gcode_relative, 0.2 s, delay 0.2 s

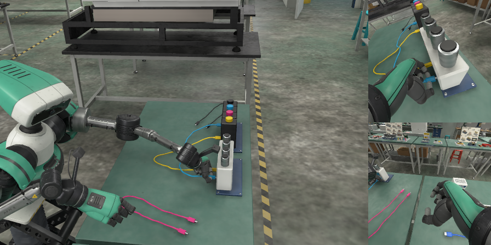R 491 -294 1046, 11 53 -84, 98 -21 0, 19, tips 17 23 106, 17 71 107, 6 44 74, -10 41 66, -22 39 60. L 720 122 856, 37 -3 -93, 5 -100 5, 1, tips 15 -35 105, 19 -57 108, 6 -45 63, -10 -43 56, -22 -42 51. Base. Camera 795 -1056 1754, -13 87 -48, 99 13 -3

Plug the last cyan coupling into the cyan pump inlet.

T2 G91 G1 X1.8 Y0.0 Z-0.7 A0.1 B0.1 C0.3 S0.0
